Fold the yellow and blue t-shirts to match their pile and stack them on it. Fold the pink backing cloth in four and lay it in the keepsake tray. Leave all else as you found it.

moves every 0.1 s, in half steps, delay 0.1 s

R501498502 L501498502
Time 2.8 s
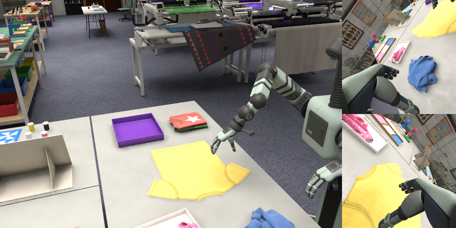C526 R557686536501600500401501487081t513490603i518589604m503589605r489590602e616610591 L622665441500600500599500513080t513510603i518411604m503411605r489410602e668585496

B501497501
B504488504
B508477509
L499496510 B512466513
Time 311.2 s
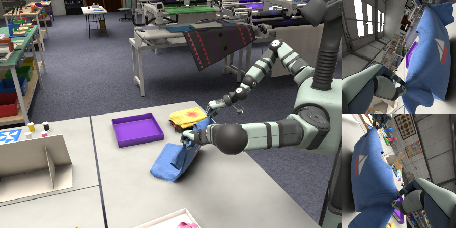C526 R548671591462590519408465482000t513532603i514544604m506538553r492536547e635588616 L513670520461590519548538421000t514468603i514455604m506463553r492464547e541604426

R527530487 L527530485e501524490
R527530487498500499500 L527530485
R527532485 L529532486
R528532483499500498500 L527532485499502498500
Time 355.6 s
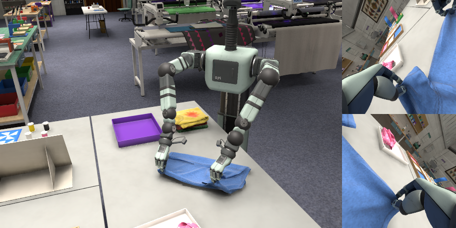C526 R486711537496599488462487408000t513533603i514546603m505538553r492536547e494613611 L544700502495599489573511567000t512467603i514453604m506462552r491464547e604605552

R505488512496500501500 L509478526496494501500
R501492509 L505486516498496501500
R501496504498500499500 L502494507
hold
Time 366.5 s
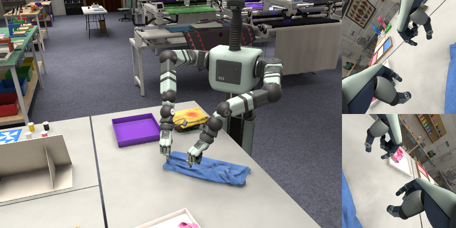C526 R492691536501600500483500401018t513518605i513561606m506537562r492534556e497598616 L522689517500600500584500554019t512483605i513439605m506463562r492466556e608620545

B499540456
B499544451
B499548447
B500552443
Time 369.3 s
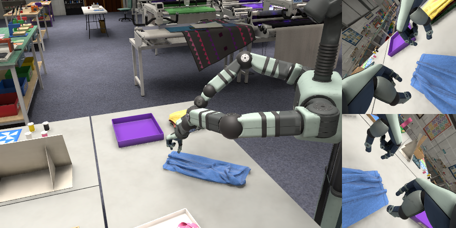C526 R512691581500600500400500491018t513518605i513561606m506537562r492534556e591598598 L501689547500600500574500433019t512483605i513439605m506463562r492466556e551620473

B500515483
B500509489
B500504495
hold
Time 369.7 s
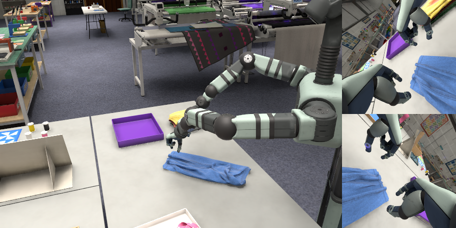C526 R514691582500600500400500496018t513518605i513561606m506537562r492534556e593598595 L501689549500600500570500429019t512483605i513439605m506463562r492466556e547620472

hold
hold
hold
hold
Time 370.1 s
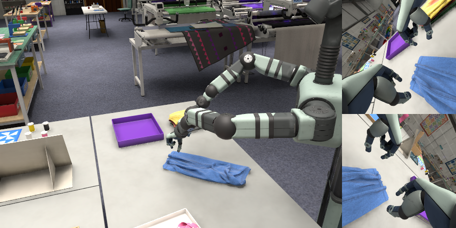C526 R514691583500600500400500496018t513518605i513561606m506537562r492534556e594598594 L501689549500600500570500429019t512483605i513439605m506463562r492466556e547620472

R502506499e497514497 L502506499e500510506
R502518501e497526497 L502518499e500522506
R502524501e498532499 L502524501e500528506
R502518499e498526499 L502518501e500522506
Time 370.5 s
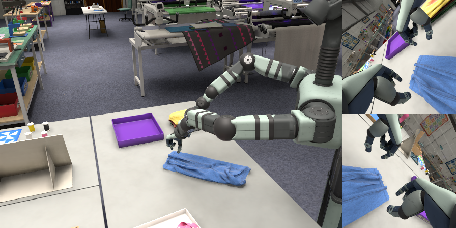C526 R514693583500600500400500496018t513518605i513561606m506537562r492534556e593600594 L501692549500600500570500429019t512483605i513439605m506463562r492466556e547622472

hold
hold
hold
hold
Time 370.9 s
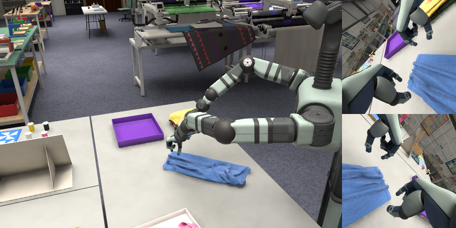C526 R514695583500600500400500496018t513518605i513561606m506537562r492534556e594602594 L501694549500600500570500429019t512483605i513439605m506463562r492466556e547624472

hold
R475514505500502500500 L484514510500498500500
R451526508t500499500 L467528519500496500500
R447532509500502500500 L462536522500494500500
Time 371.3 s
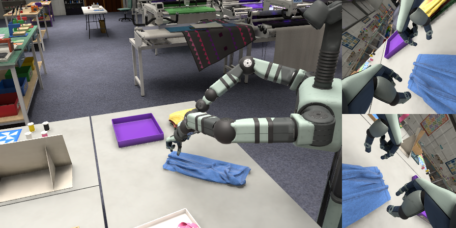C526 R512696583500600500400500497018t513518605i513561606m506537562r492534556e592605593 L500695550500600500570500429019t512483605i513439605m506463562r492466556e547625474

R455530509500504500500i500501500 L466532521500494500500i500499500
R469528507 L479530514499494502500
R480526504501504502500 L487526509499494502500
R489526501 L494528505
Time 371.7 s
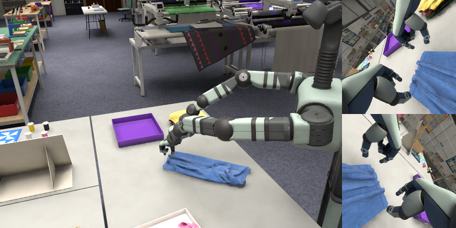C526 R501704585501600499400501499019t513517605i513561606m506537562r492534556e588619586 L492703555501600500573499432019t512483605i513438605m506463562r492466556e550630486

R498528501 L499528502
R500528500500500500500 L500528500
R500526500 L498524499
R502524501 L502524499
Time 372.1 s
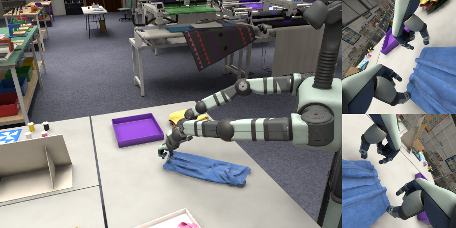C526 R499710586501600500400501500019t513517605i513562606m506537562r492534556e587628582 L490709556501600500574500433019t512483605i513438605m506463562r492466556e554635493

R504520499 L505520497
R506516500 L506522495
R506514500 L505516497
R508514500 L506510500
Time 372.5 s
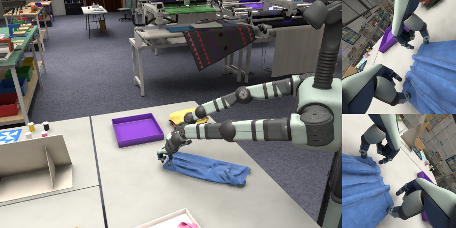C526 R498715586501600500400501500019t513517605i513562606m506537562r492534556e588637579 L489715556500600500574500433019t512483605i513438605m506463562r492466556e559640501

R509512499e515552477 L505508497
R506508495e517546480 L507508496
R512506493e511512499 L508504494
Re503496511 L508504494
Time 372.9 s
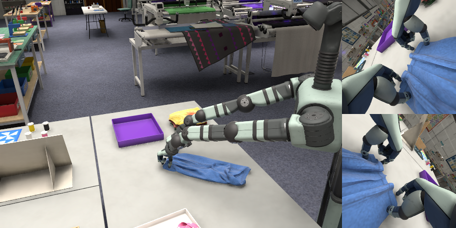C526 R498719586501600499400501500020t513517605i513562606m506537562r492534556e590645575 L489718557500600500574499433019t512483605i513438605m506463562r492466556e563645504

R511500499
Rt500499500
Lt501502500
R506500500t500499500i500499499 Lt501500500i500502500
